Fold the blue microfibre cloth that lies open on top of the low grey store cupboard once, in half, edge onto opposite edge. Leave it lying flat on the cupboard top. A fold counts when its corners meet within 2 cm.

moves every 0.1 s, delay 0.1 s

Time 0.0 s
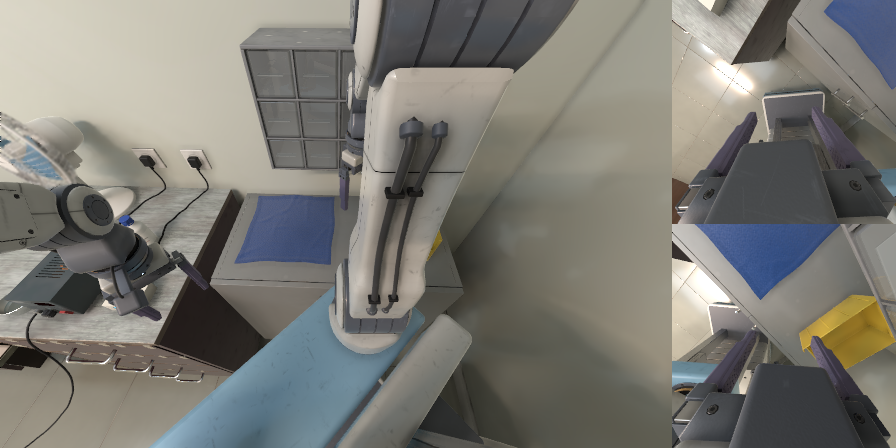C551 R512606352500600500573500568080e513506288 L422616289500600500573500568080e440507233

hold
R500503500 L500503500
R500509500e500509500 L500510500e500509500
R500519500e500518500 L500519500e500518501
R500527500e500525501 L500527500e500525501
R500530500e500526502 L500530500e499527502
R500528500e500526501 L500528500e500526501
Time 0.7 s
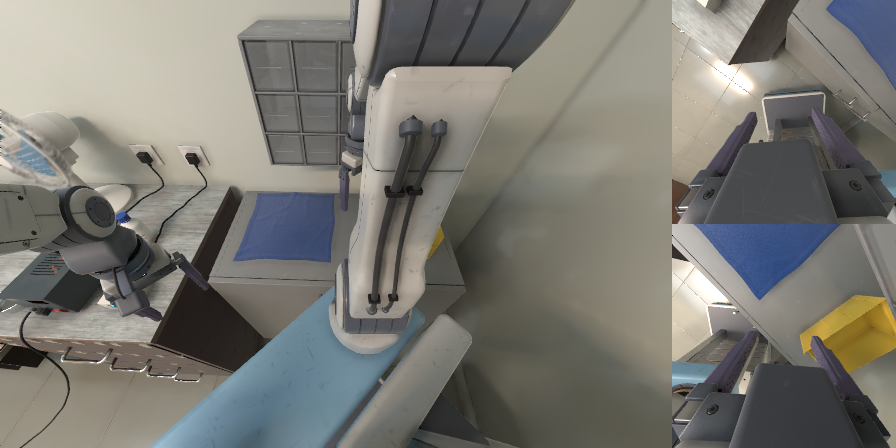C551 R512607352500600500573500568080e513507289 L422617289500600500573500568080e440509234

R500524500e500526499 L500524500e501526498
R500516500e500522496 L500515500e502521495
hold
hold
hold
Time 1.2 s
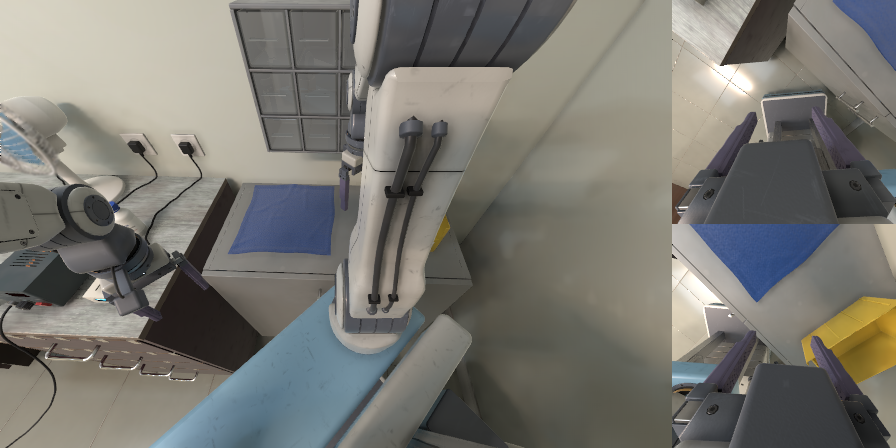C551 R512606352500600501573500568080e513506288 L422615289500600500573500568080e440507233

L500501500
hold
hold
R497501498500497500497 L500502508500497500497
R493504497500493500493 L499503518500493500493
